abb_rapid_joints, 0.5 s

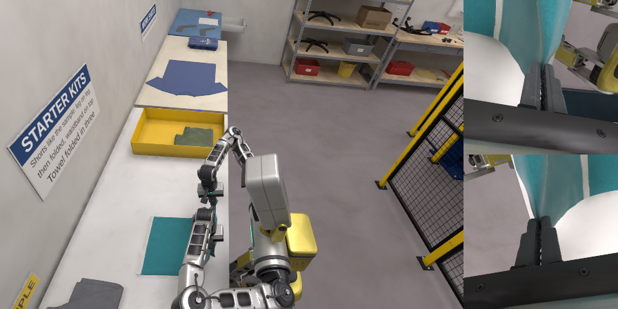R joints 122 63 -102 135 121 -95 -18, 258 -215 1020, -17 0 -99, 99 -1 -17, 4. L joints 114 16 -93 116 122 -83 7, 260 -3 1019, -16 0 -99, -99 0 16, 4. Torso joints 378. Base. Camera 295 496 2010, -9 -72 -68, -99 3 11
T_ROB_R: MoveAbsJ [122.0,63.2,-102.1,135.1,121.0,-95.3,-18.4], vmax, fine, tool0;
T_ROB_R: g_MoveTo 3.7;
T_ROB_L: MoveAbsJ [113.9,15.6,-92.6,115.9,121.7,-82.6,7.5], vmax, fine, tool0;
T_ROB_L: g_MoveTo 3.8;
Set_torso [378.3];
Set_base [0.0,0.0,0.0];

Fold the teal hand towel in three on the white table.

T_ROB_R: MoveAbsJ [116.7,62.7,-107.9,134.6,116.8,-91.2,-20.5], vmax, fine, tool0;
T_ROB_R: g_MoveTo 0.5;
T_ROB_L: MoveAbsJ [107.5,15.3,-96.4,115.4,119.1,-79.9,5.6], vmax, fine, tool0;
T_ROB_L: g_MoveTo 0.4;
Set_torso [377.3];
Set_base [-0.2,0.0,0.0];
